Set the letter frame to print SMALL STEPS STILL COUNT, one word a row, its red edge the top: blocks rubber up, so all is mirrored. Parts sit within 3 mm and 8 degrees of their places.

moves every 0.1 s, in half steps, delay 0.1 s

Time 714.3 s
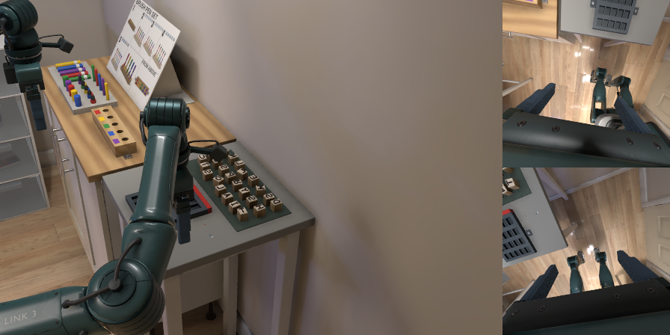C534 R471655432500600499543500410110e465629364 L389637495501600502541501409110e319601515

hold
B504499495
B516497481
B530493463
B542490448
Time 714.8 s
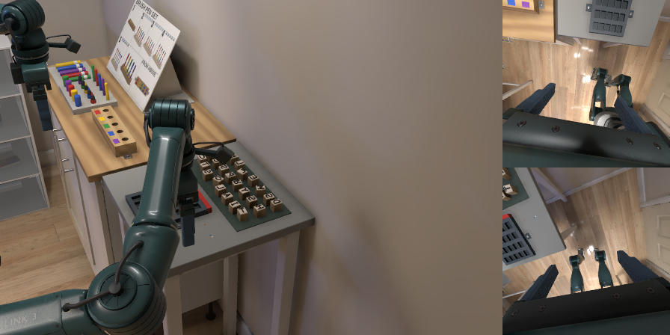C534 R478655427500600499538499407110e470629359 L400636494502600502536501407110e332601518

B549488440
B549488440
B544489446
B534492459
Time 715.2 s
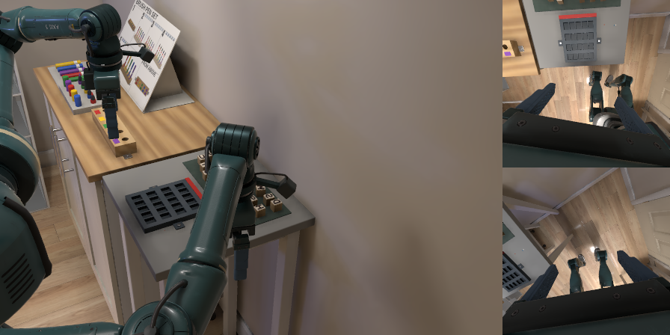C534 R504655408499600499520500402110e482629342 L439637488501600501519501402110e376601523

B520495475
hold
hold
hold
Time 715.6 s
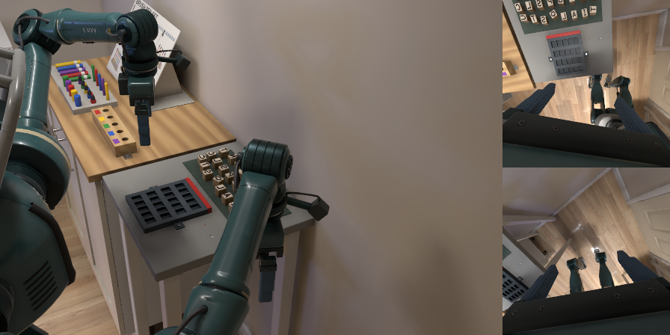C534 R509655402499600500516500401110e485629338 L447636485502600501514501401110e386601523

hold
hold
hold
hold
E505503
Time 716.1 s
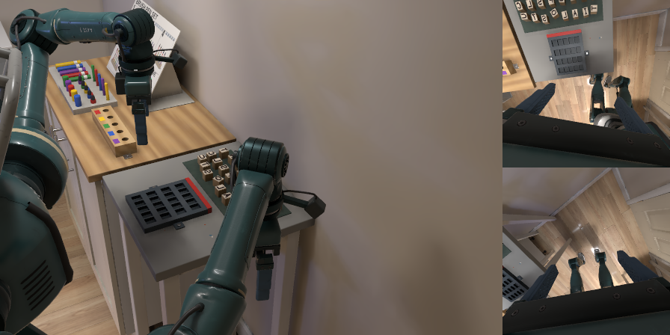C534 R509655402499600499516500401110e485629338 L447637485502600501515501401110e386601523

E526512
E558527
E589541
E606550
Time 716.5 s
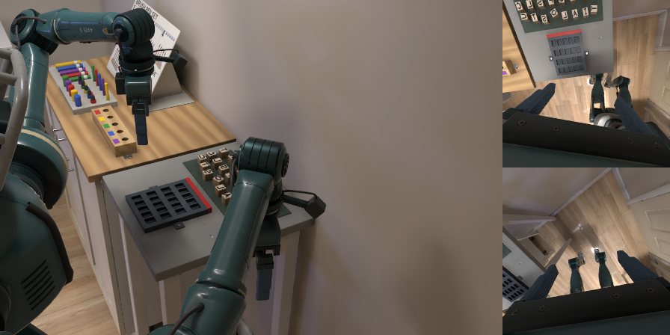C534 R509655402499600499516500401110e485629338 L447637485502600501515501401110e386601523

E605549
E583539
hold
hold
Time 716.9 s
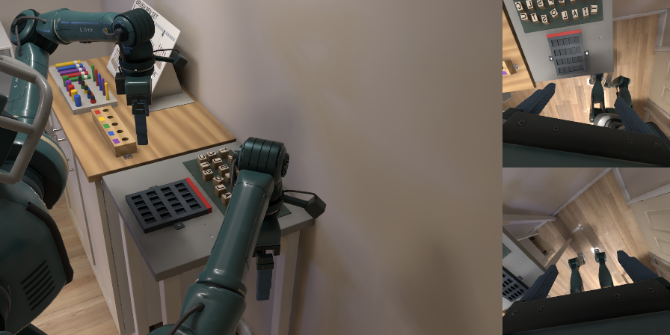C534 R509655402499600499516500401110e485629338 L447637485502600501515501401110e386601523

hold
hold
hold
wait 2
L515512507500490500460
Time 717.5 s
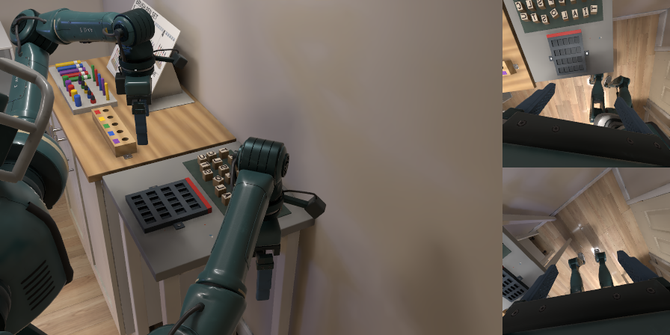C534 R509655402499600499516500401110e485629338 L447637485502600501515501401110e386601523

L532528514500478500460
L554544523500464500460
L571554530500452500460
L577560531500446500460
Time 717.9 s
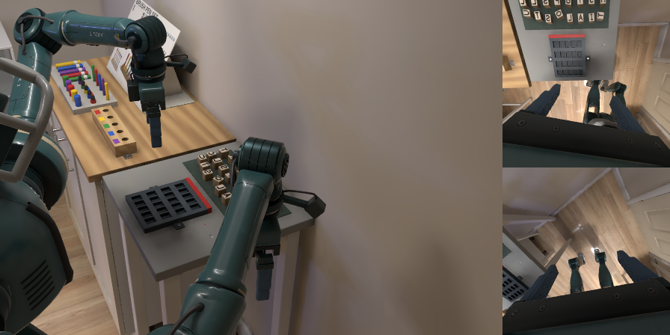C534 R509655402499600499516499401110e485629338 L456644488501600502534501406083e392599522

L576560529500444500460
L573560529502444499461
L573564529500444497500
L573564529500446497500
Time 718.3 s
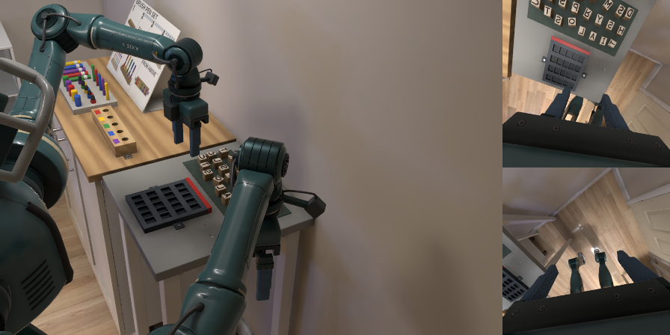C534 R509655402499600499516499401110e485629338 L471655494500600502566502425052e401596519

L573562529500446500500
L573562526500444500500e570522491
L573560526500444497500e568538502
L572560532500446497500e566542499
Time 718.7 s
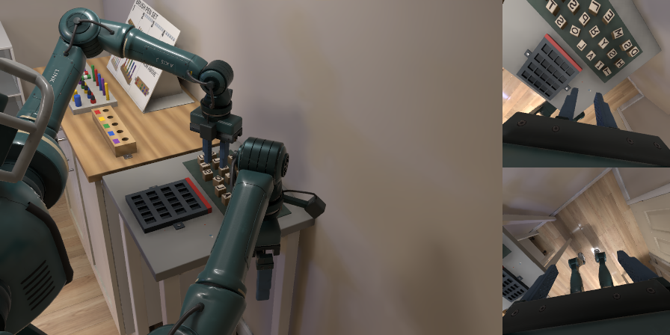C534 R509655402499600499516500401110e485629338 L490671501499600502593502463031e420600517

L572560534500446497500e568536488
L575562532502444499500e572538480
L576560529502444499500e571552483
L573562529499444498500
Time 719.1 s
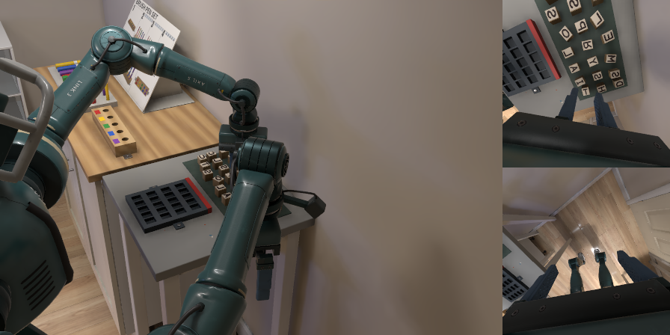C534 R509655402499600499516500401110e485629338 L506684508498600502600502504031e436610513

L567558528499446498500
L551542520500460497500
L533526511500476497500
L516514505500488497500
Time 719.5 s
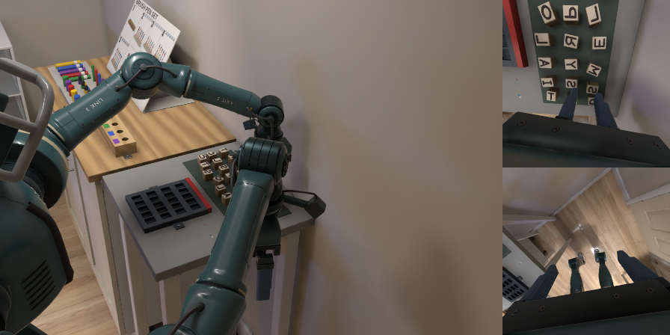C534 R509655402499600499516499401110e485629338 L518695513498600501593502535031e446618509

L506510501
L502506499500500500500
hold
L500498500
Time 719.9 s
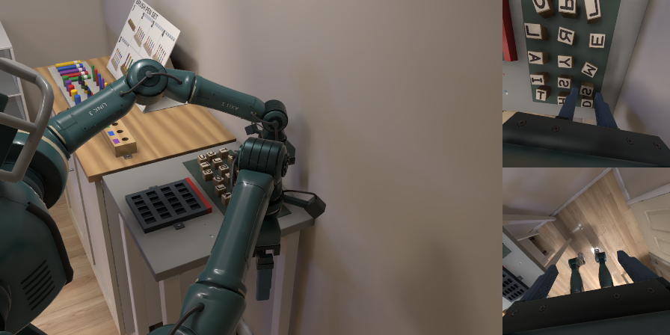C534 R509655402499600499516500401110e485629338 L520697514498600501591501540031e448621508

hold
hold
hold
L500514500500502500500
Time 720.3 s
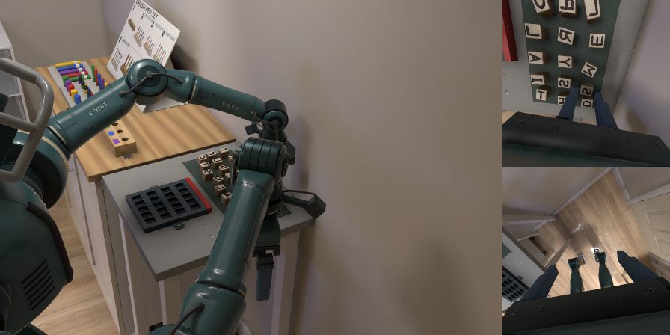C534 R509655402499600499516500401110e485629338 L520697514498600501592501540031e448620508

L500524500
L498520501500502500500
hold
L500502500
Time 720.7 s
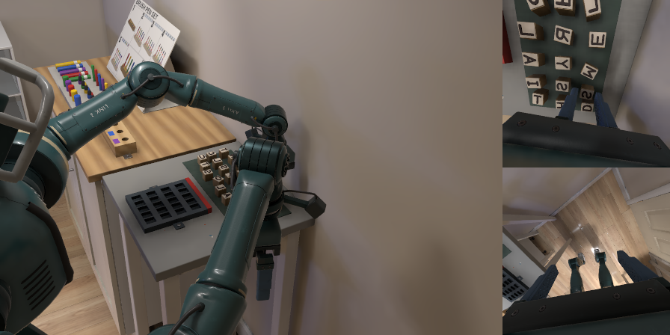C534 R509655402499600499516500401110e485629338 L520700514498600501592501539031e448622508

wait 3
R500502500
R500508500e500508500 L500498500e495504504
R500518500e500518500 Le494510502
R500526500e500528500 Le493514500
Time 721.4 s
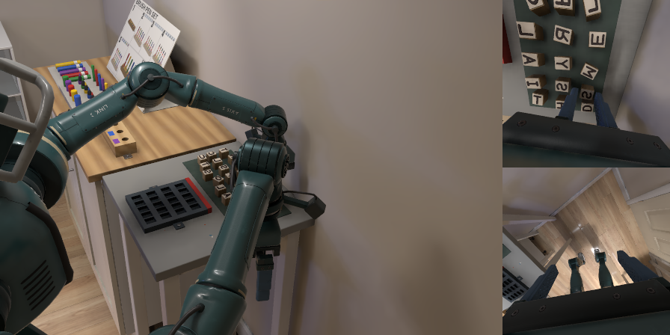C534 R509656402499600499516500401110e485630338 L520700514498600501592501539031e448622508

R500530500e500532500 Le493518500
R500534500e500534500 Le493518500
R500534500e500532500 Le493518497
R500530500e498530501 L500500500e493520497
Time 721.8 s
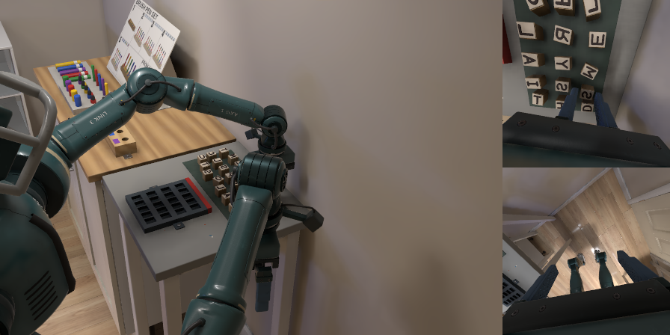C534 R509664402499600499516500401110e485639338 L520700514498600501592501539031e447627508

R500526500e498528501 Le494520499
R500518500e500520500 Le497514500
R500510500 L500500500
R500504500
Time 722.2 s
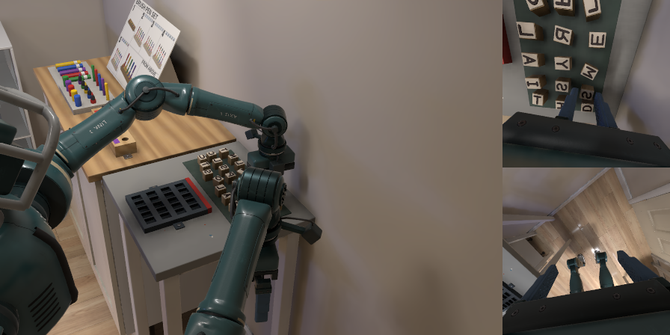C534 R509669402499600499516500401110e485643338 L520700514498600501592501539031e446630508

hold
hold
hold
L500502500
L502506499
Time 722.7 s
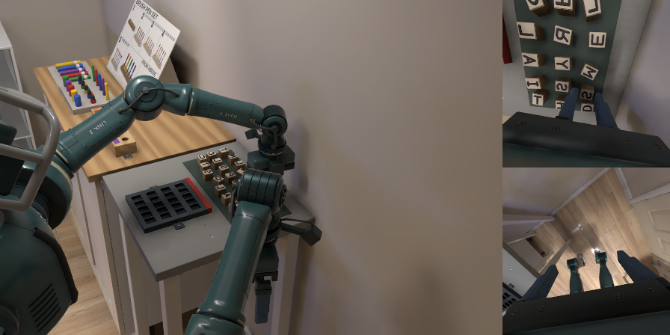C534 R509669402499600499516500401110e485643338 L520701514498600501592501539031e446630508

L503512498
L502514499
L500512500
hold
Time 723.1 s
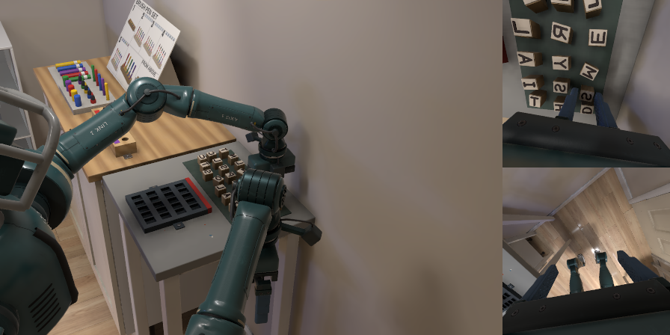C534 R509669402499600499516500401110e485643338 L521703514498600501592501539031e447631508

hold
hold
L500500500500498500483
hold
hold
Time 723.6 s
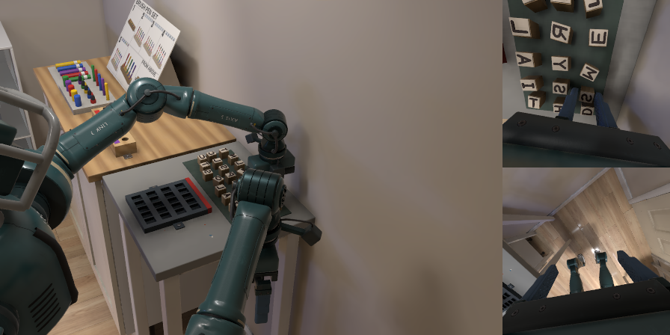C534 R509669402499600499516500401110e485643338 L521703514498600501592501540025e447631508

hold
L499488498
L499468498
L488456497
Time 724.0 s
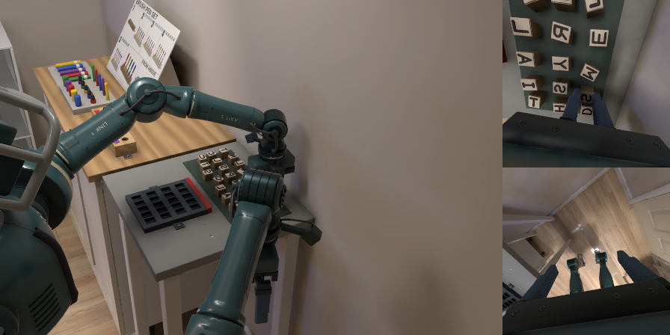C534 R509669402499600499516500401110e485643338 L520701514498600501592501540023e446630508

L468454493
L447464492500498500500
L427480488500494500500e430466536
L415492485500494500500e421474540
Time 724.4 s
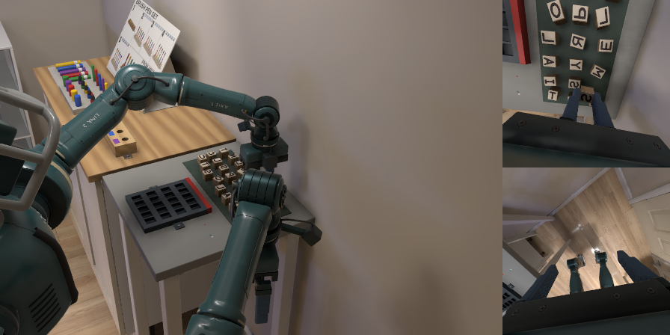C534 R509669402499600499516500401110e485643338 L512693512499600502591500541023e435622513

L409498484498494501500
L409500484500494503500
L409502484500494503500
L410500481498494501500
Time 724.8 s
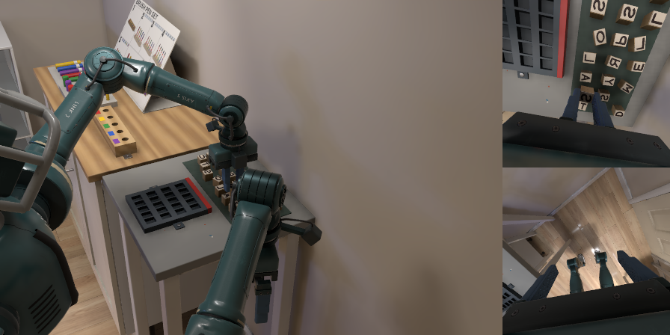C534 R509669402499600499516500401110e485643338 L492692509499600502589500545023e417618521

L412500480498494501500
L429504484501494502500
L453510492
L476516498
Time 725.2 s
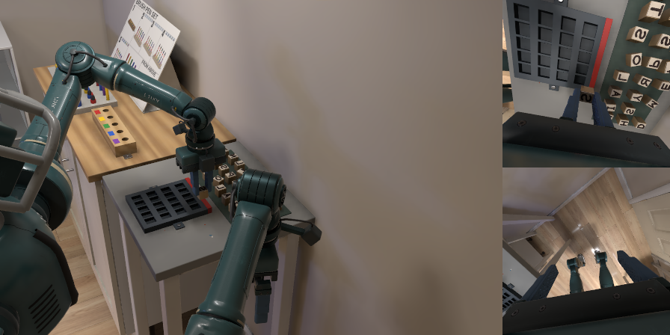C534 R509669402499600499516500401110e485643338 L476693505499600502587500549023e403619525

L490522500
L497520500
hold
L500502500
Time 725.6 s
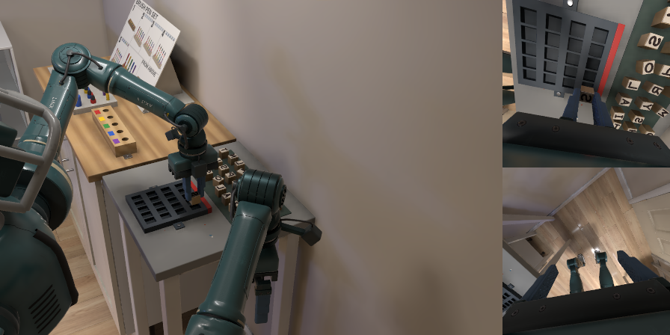C534 R509669402499600499516500401110e485643338 L473697505498600502587501549023e403620526

hold
hold
L500508503
L501516504500498500500
L500518503
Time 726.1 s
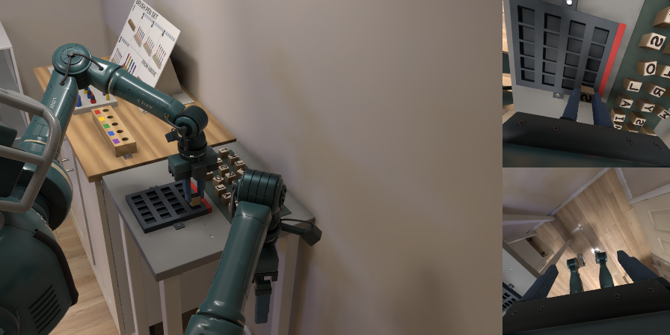C534 R509669402499600499516500401110e485643338 L473698505498600502587501549023e403621526

L501516502
L500516500
L500514500
L500510500
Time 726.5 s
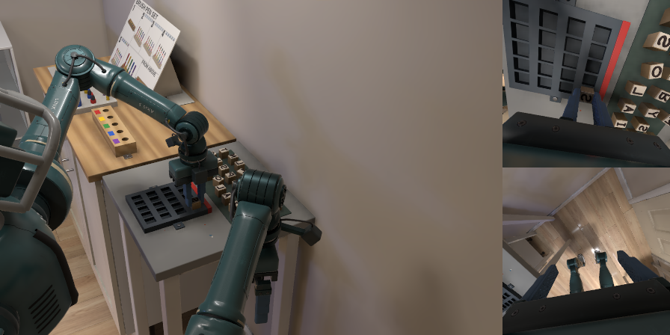C534 R509669402499600499516500401110e485643338 L474702505498600502587501549023e404622527

L500506500
L500504500
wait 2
L500502500500500500514
L500502500500500500508
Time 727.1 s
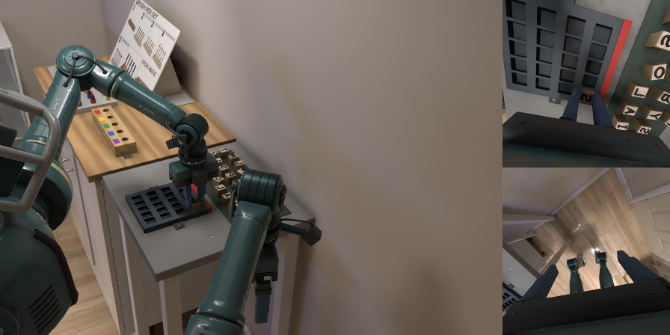C534 R509669402499600499516500401110e485643338 L474703505498600502587501550023e405622527

hold
hold
L500492500
L500478500
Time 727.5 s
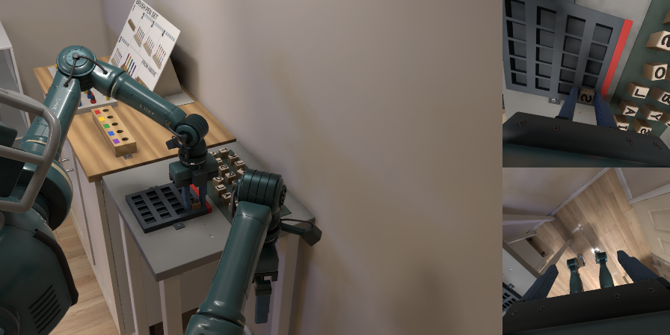C534 R509669402499600499516500401110e485643338 L473703505498600502587501550031e405622527

L509470506500502500500
L527474510500506500500
L548482519500510500500
L566490529500516500500
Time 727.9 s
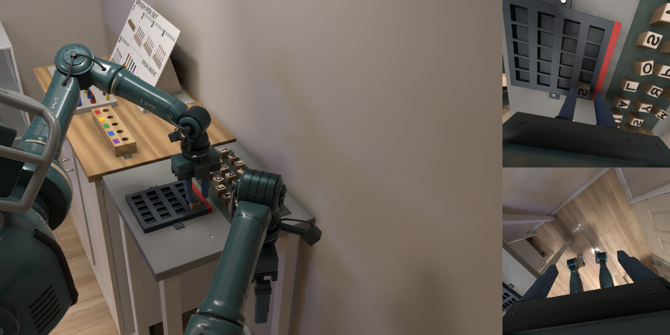C534 R509669402499600499516500401110e485643338 L477697507498600501588501547031e408620525

L576494534500520500500
L579498534500520500500
L580500536500520500500
L583500536500520500500
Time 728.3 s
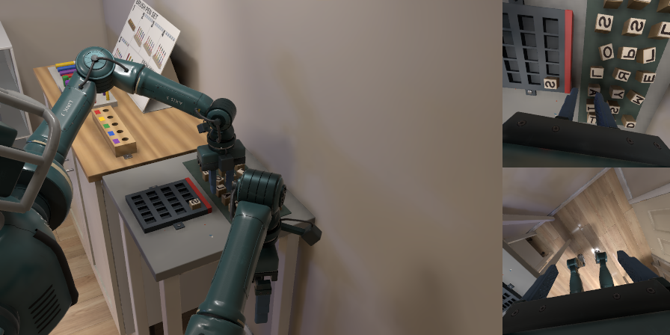C534 R509669402499600499516499401110e485643338 L494696514498600502594501534031e423622520

L580500536500518497500
L576500534500520497500
L563502526502518499500
L543506518502512499500
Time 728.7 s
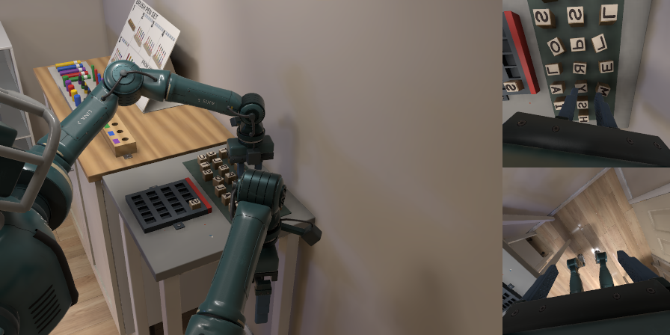C534 R509669402499600499516499401110e485643338 L511696521498600501598501519031e438628514

L523508511
L508510504
L503506500
L500504500500500500500
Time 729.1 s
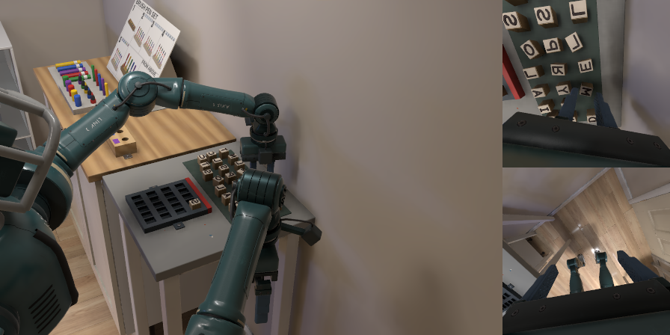C534 R509669402499600499516500401110e485643338 L515698523499600502599501516031e441630513

hold
L500500500
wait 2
L498510501
L498520501
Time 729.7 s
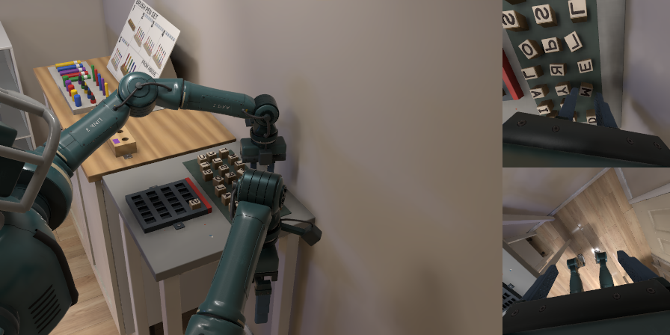C534 R509669402499600499516500401110e485643338 L515698523499600502599501515031e441631513

L500526500
L500522500
L499514498
hold
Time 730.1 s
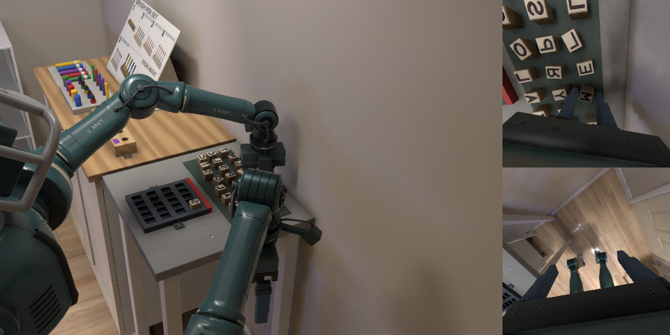C534 R509669402499600499516500401110e485643338 L515703523499600502599501515031e442632513

L500500500
hold
L500500500500500500483
hold
hold
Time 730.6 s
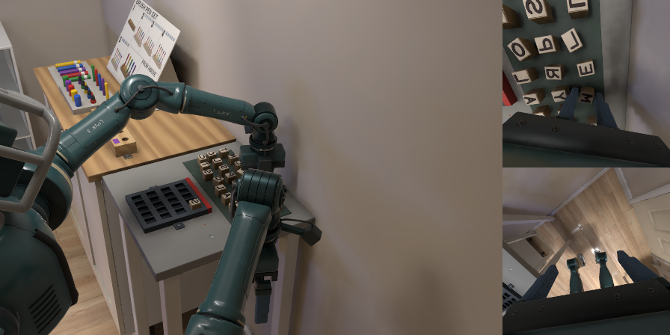C534 R509669402499600499516500401110e485643338 L515703523499600502599501516026e441632513

hold
L500496500
L500478500
L497458500
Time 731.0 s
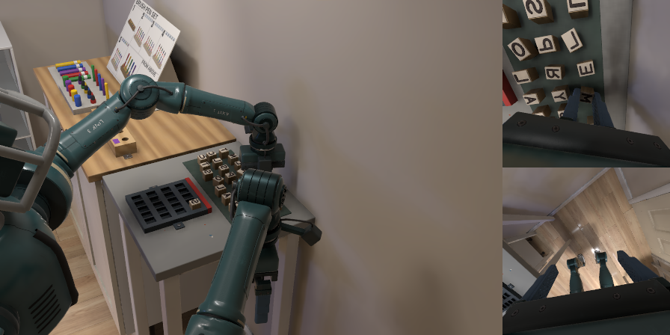C534 R509669402499600499516500401110e485643338 L515703523499600502599501516023e441631513

L482454496500496500500
L461460491500492500500
L439474485500488500500e436468531
L422488478500482500500e424474538
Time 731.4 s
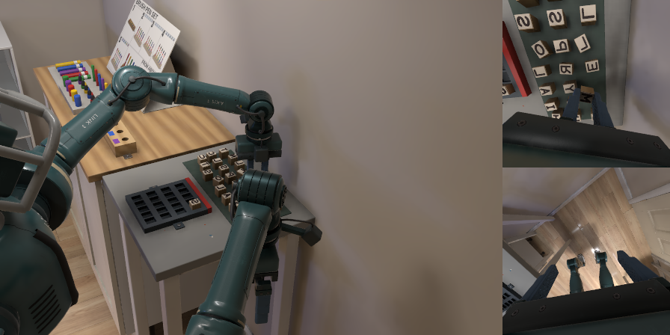C534 R509669402499600499516500401110e485643338 L509693522499600502598500520023e432625517

L415498478498480501500
L415502478498480501500
L414502476500480503500
L414500476500480503500
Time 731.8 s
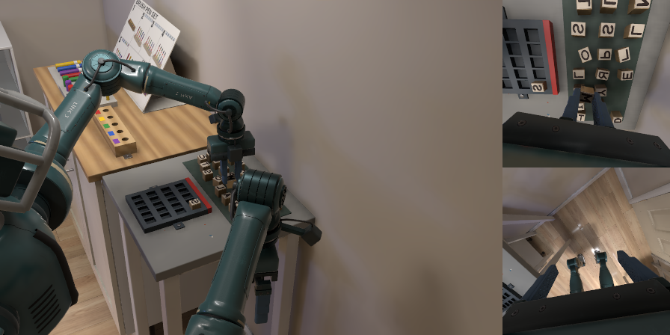C534 R509669402499600499516500401110e485643338 L491693517499600502594500534023e414621524

L415500478500480503500
L422502480500482500500
L441508483500486500500
L463514490500490503500
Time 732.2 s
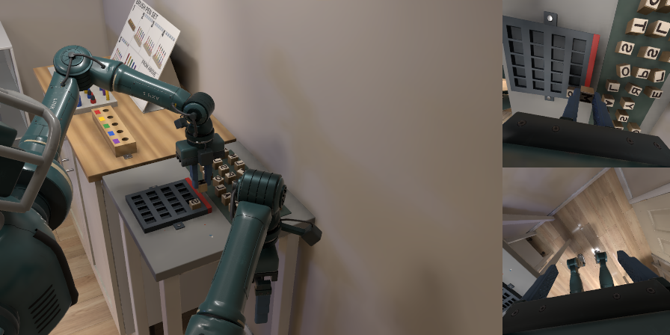C534 R509669402499600499516500401110e485643338 L474693512500600501589500546023e399624528

L483520497
L494522499
L500514500
hold
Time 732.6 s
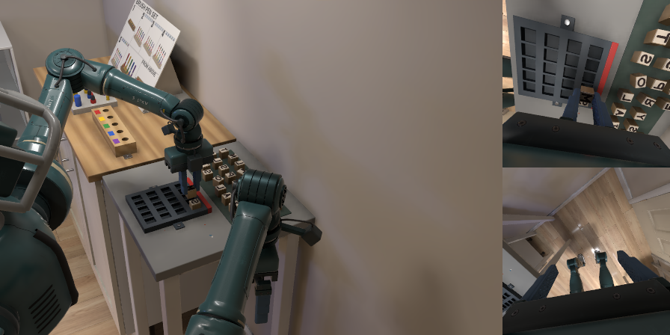C534 R509669402499600499516500401110e485643338 L470697511498600501587501549023e398625529

hold
hold
L502508499
L502514499
L502516499
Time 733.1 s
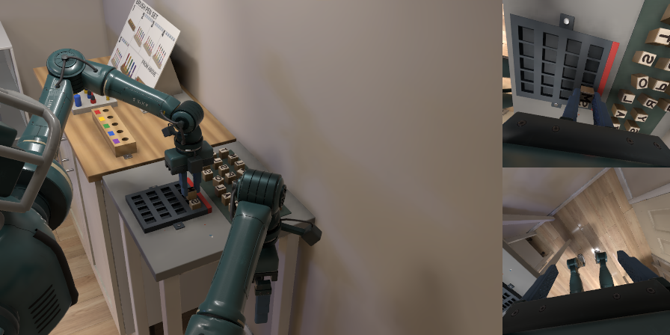C534 R509669402499600499516500401110e485643338 L470699511498600501587501549023e399625529

L499516498e502512506
L499516498
L500514500
L500510500
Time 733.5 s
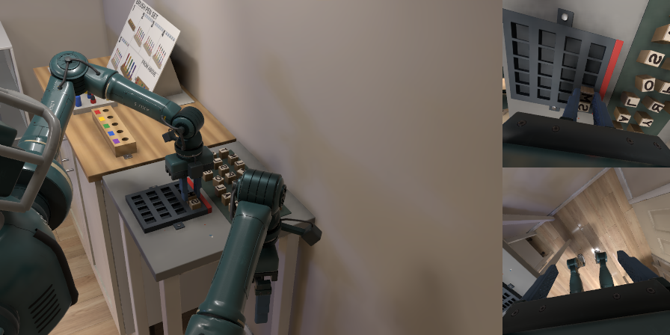C534 R509669402499600499516500401110e485643338 L471702511498600501587501549023e399627530

L500506500
hold
hold
L500502500500500500514
L500502500500500500508
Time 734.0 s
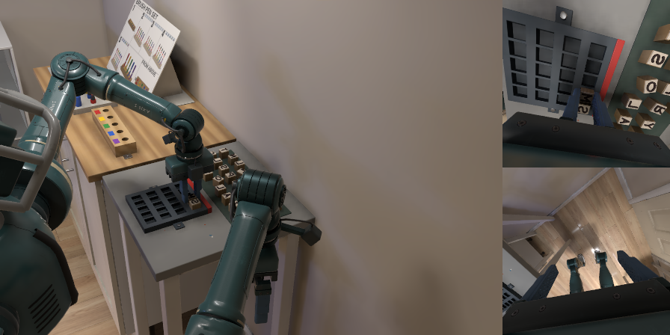C534 R509669402499600499516500401110e485643338 L471703511498600501587501549023e400627530

hold
hold
L500492500
L500480500
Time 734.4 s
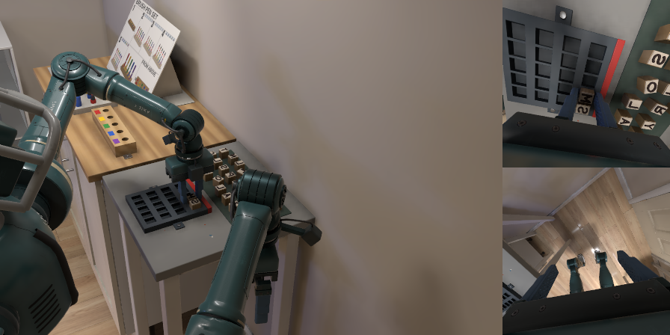C534 R509669402499600499516500401110e485643338 L471703511498600501587501549031e399627530

L508472501
L524474502
L544482506500498500500
L563488509500496500500
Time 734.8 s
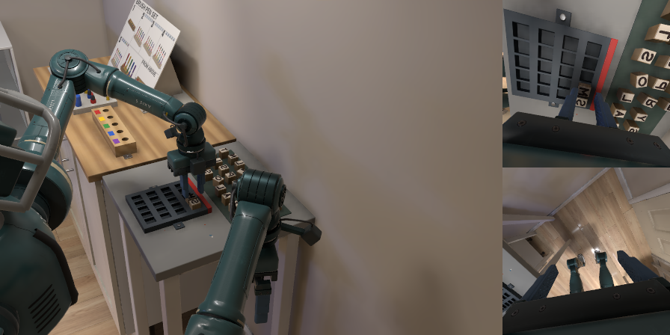C534 R509669402499600499516500401110e485643338 L474697511498600501587501549031e403624528

L571494510500496500500
L573498509
L562502507499498498500
L541506505
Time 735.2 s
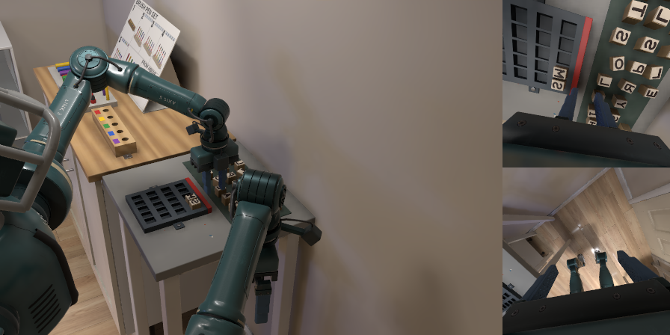C534 R509669402499600499516499401110e485643338 L489696513498600501586501551031e418621522

L520508503502498499500
L508508501
L503506500
hold
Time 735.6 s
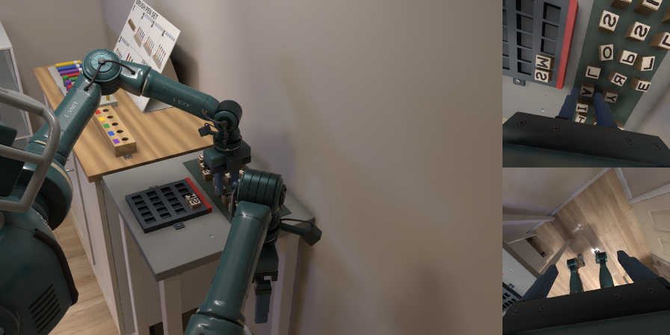C534 R509669402499600499516500401110e485643338 L494698514498600501585501552031e421621521

hold
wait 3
L498500501
hold
hold
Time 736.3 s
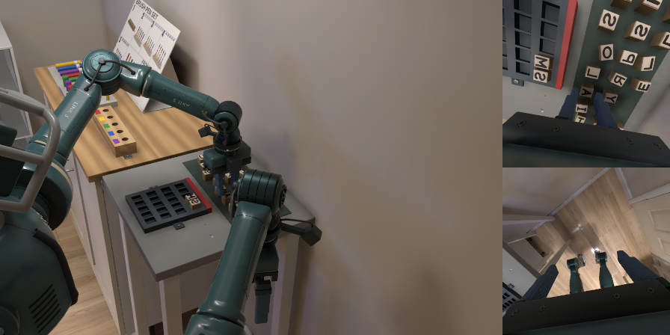C534 R509669402499600499516500401110e485643338 L493698514498600502585501552031e421621522

hold
L500512500
L503522500500502500500
L503526500
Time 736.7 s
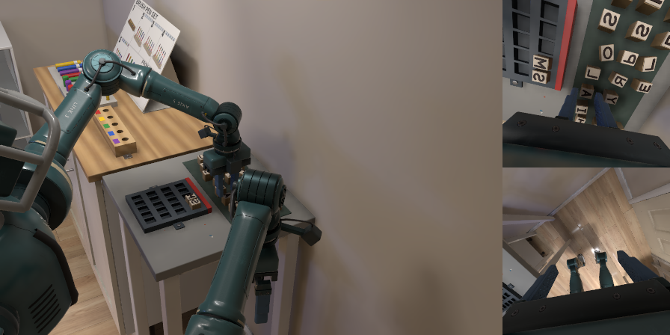C534 R509669402499600499516500401110e485643338 L493700514498600502585501552031e421622522

L502522499
L499512498
hold
hold
